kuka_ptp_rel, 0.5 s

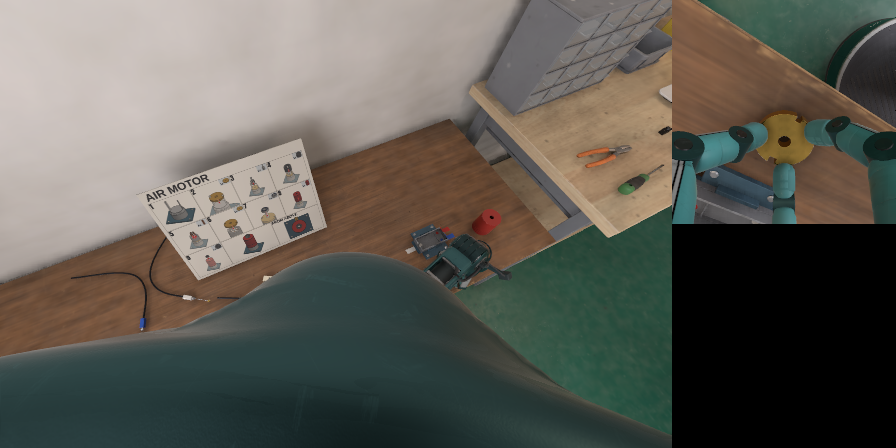R joints 42 9 87 -10 -58 -165, 381 -297 32, -1 0 -100, -57 82 0, 34, tips 0 -24 151, 23 14 151, -22 13 151. Torso joints 725. Base. Camera 92 8 839, 44 6 -90, 14 -99 0

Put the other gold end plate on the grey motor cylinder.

PTP_REL {A1 -0.01, A2 -0.13, A3 1.33, A4 0.12, A5 -1.18, A6 -0.23}
GRIP(19.2)
